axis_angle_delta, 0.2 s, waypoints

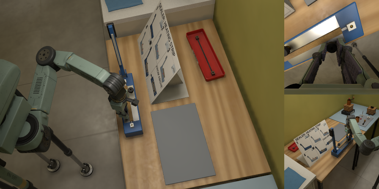R 526 240 93, 0 0 -100, -10 -100 0, 24. Base. Camera 883 -335 1351, -20 46 -86, 97 21 -12

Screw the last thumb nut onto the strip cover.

position: -0.1 0.0 -0.3; rotation: -0.01 0.00 -1.00 47.9; gripper: 0.0
base: 0.1 0.0 0.0
